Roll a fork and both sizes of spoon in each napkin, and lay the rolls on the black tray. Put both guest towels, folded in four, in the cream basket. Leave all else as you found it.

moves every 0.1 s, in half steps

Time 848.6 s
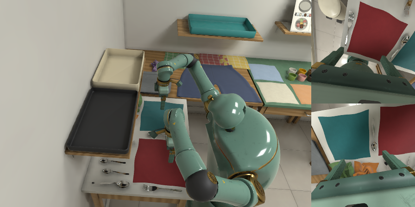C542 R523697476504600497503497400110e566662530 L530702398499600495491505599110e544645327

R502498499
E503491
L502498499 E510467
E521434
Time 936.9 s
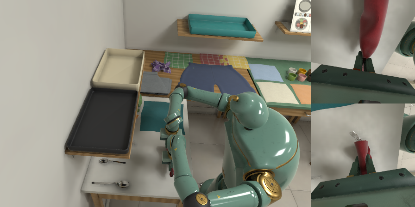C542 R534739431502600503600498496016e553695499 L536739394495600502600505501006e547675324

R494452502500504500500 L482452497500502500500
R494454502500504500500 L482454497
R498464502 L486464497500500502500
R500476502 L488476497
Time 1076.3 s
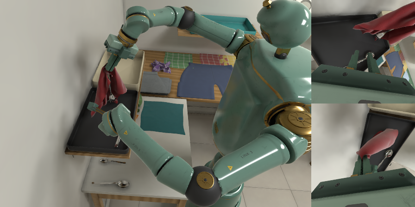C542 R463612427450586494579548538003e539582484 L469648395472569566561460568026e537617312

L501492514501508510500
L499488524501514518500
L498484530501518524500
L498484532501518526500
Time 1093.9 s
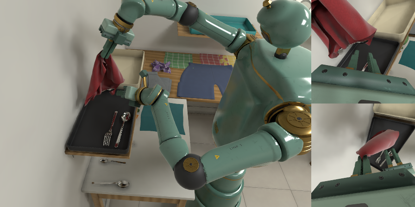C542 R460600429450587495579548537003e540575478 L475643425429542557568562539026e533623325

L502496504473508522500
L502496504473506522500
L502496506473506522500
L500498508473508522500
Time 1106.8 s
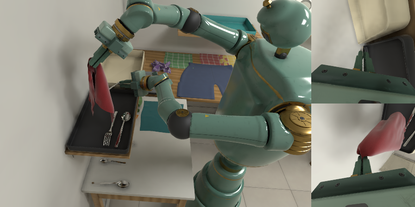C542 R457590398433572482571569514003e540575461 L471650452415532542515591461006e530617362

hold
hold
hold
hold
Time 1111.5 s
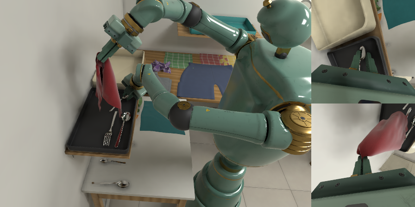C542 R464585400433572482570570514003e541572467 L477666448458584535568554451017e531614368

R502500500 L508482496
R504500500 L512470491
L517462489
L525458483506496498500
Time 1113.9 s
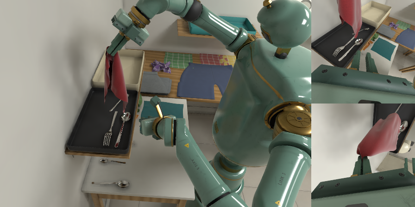C542 R471585411439577484576564513003e543570476 L502638383457553573589511544017e561615285

R530494534503502490500 L495500444525482487500
R526494527504502492500 L497500456519486489500
R517496519502502494500 L500500470512490493500
R509498512 L501500486506496498500
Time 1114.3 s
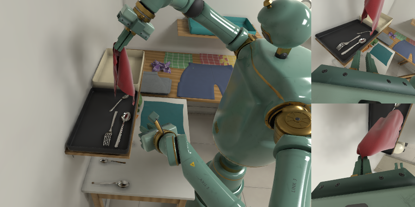C542 R475584416442580486579559513003e544568481 L502638375453547575585499553017e570615279

R502500504500500498500
hold
R502498500
R502498500
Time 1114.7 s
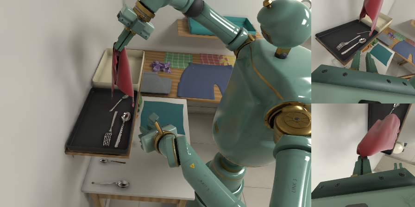C542 R475584416443581486580559513003e544567481 L502638374454547575585499553017e571615279

hold
hold
B494500500
B481500499
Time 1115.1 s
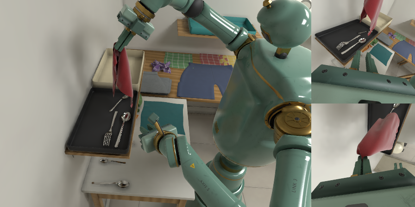C542 R476584416443581485580558513003e545567481 L502639375454547575585499553017e572615279

B465500499
B453500498
B446500498
B444500498
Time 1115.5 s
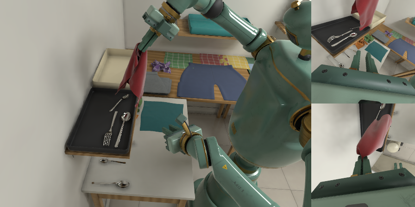C542 R495583416443581486580559513003e564567481 L521638374454547575585499552017e589615278

B448500498
B457500499
B469500499
B485500500
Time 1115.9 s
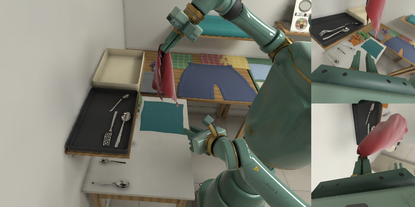C542 R514583415442581486580559513003e583567480 L540638374454547576585499552017e607615277

hold
hold
hold
hold
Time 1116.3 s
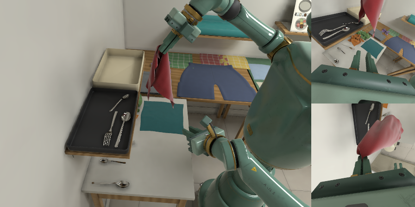C542 R513584415443581486580558513003e583567480 L539639374454547576585499552017e608615277

hold
hold
hold
hold
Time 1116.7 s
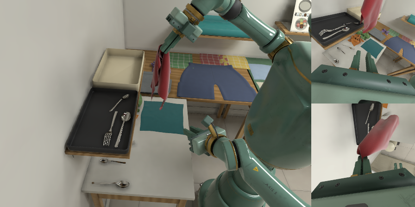C542 R514584415443581486580559513003e584567480 L540638374454547576585499552017e608615277

R502500500 L502500500
R504504500e500506500 L504504500e500512500
R502514500e498516500 L502514500e500524500
R500526500e498526502 L500526502e498536500
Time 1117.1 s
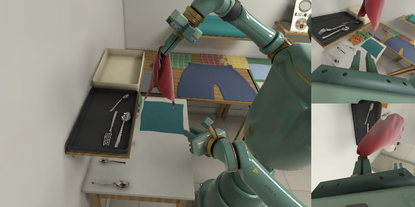C542 R514585415443581486580559513003e583569480 L540640374454547576585499552017e608618277

R498534500e496534502 L498534500e498544500
R500542500e496540502 L500542500e498550500
R502548500e494546504 L502550500e498554500
R500556500e492552507 L500556500e498558500
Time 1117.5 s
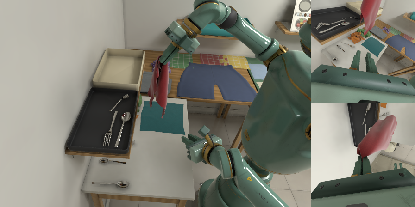C542 R514596415443581486580559513003e582578481 L540651373454547576585499552017e608628277

R498554502e492550507 L500554500e498554500
R500550502e492548507 L500548502e498552500
R502544502e492544505 L500544502e498548500
R502540500e494540502 L502540500e496544498
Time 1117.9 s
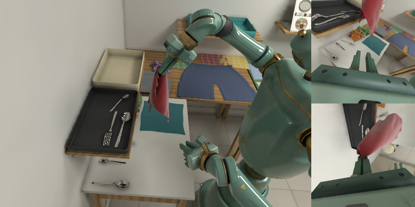C542 R513607415443581486580559513003e580588482 L539661374454547576585499552017e607639277

R500540500e494540502 L502542500e498544498
R500540500500500498500e492540503 L500540500e496544498
R500538500e492538503 L500538500e496542498
R500542500e492540505 L500540500e496544498
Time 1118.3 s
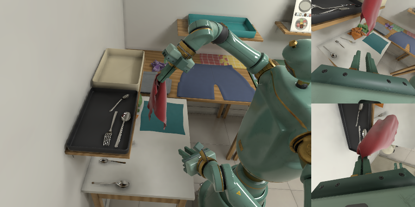C542 R513615415443581486580558513003e579596483 L539670374454547576585499552017e607648276

R502542500e492542505 L502540500e496544498
R502542500e490544505 L500542500500500498500e496546498
R500540500e490542505 L500542500e496544498
R500542500e490540507 L502542502e496542498
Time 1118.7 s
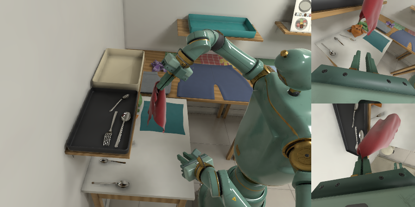C542 R513625415443581486580558513003e577605484 L539679374455547576585498552017e606658276

R502540502e492538507 L502540502e496540496
R500538502e490540505 L500538500e496542496
R500538500e490542505 L500538500e496542496
R502542500e488542505 L502542500e496544496
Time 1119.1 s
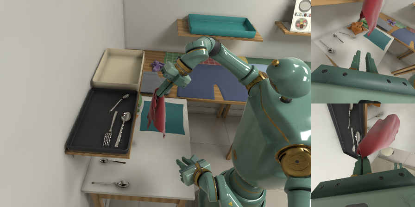C542 R513634415443581486580558513003e575614485 L539688374455547576585498552017e605667275

R502546500e488544507 L502544500e496546496
R502544500e486546507 L502546502e496546496
R502540500e486544505 L500542502e496542496
R502538500e488538505 L500538500e496540496
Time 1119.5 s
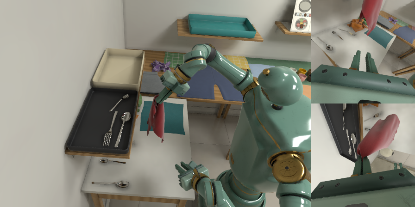C542 R513643415443581486580558513003e572624486 L539697374455547576585498552017e604676275

R504536500e490538505 L502536500e496540496
R504530500e490536503 L502530500500500502500e496538496
R502522500e492528503 L502520500e496530496
R502510500500500502500e496514502 L502512500e498518498
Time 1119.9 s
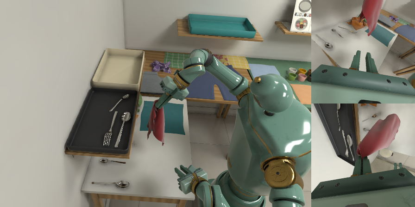C542 R513649415443581486580558513003e570631487 L540703373454547575585499552017e603684274

R504500500e498504502 L502502502e500510498
L504500502
hold
hold
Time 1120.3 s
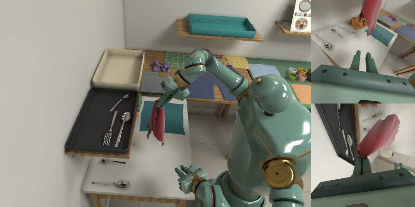C542 R514648415443581486580559513003e570631487 L540703374454547576585499552017e603685274

hold
R502500502
hold
hold
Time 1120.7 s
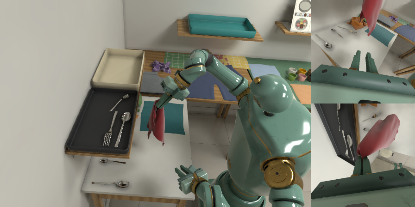C542 R514649415443581486580559513003e570631487 L540703374454547576585499552017e603685274

hold
hold
hold
hold
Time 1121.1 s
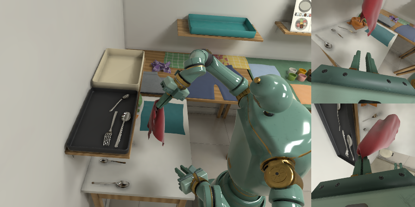C542 R514649415443581486580559513003e570631487 L540703374454547576585499552017e603685274

hold
hold
hold
hold
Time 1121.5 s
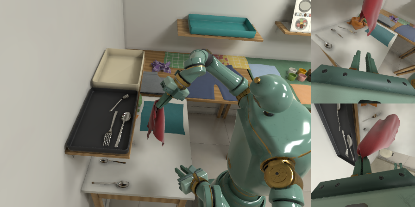C542 R514649415443581486580559513003e570631487 L540703374454547576585499552017e603685274

hold
L495502512500506502523
L486506527502514502500
L477510544502522502500
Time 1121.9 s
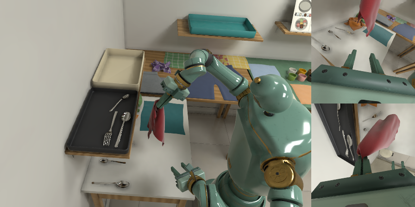C542 R514649415443581486580559513003e570631487 L538704377459546579589499546040e600688276

L470512558502528504500
L468516564504532506500
L470518566504534506500
L468518566504532506500
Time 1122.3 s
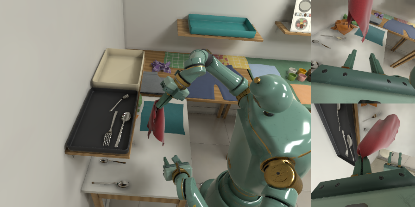C542 R514649415443581486580559513003e570631487 L531707389475543587596501527040e585699287

L466516566504530504500
L476516562502520504500
L488518557500510502500
L498520554500504502500
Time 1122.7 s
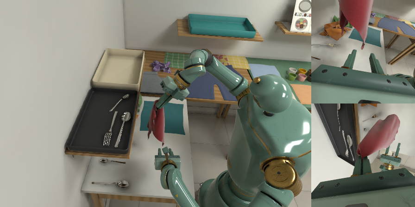C542 R514649415443581486580559513003e570631487 L525712404490541591599503510040e574706301

L499520552
L499522550
L497520548
L498516538
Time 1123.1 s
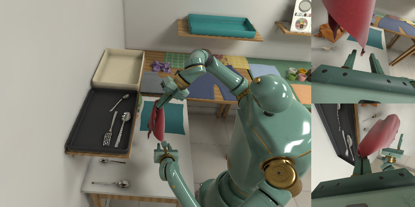C542 R514649415443581486580559513003e570631487 L525717415490540591599503510040e571709310

L502512524
L503506512
hold
hold
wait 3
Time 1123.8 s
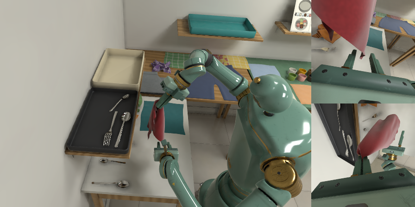C542 R514649415443581486580559513003e570631487 L525718417489540591599504510040e570711312

L500498500500500500493
hold
hold
L502500500500500500493
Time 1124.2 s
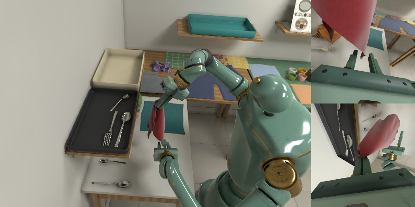C542 R514649415443581486580559513003e570631487 L525718417489540591599504510026e570710312

hold
L502500500500500500493
hold
L500498500500500500493
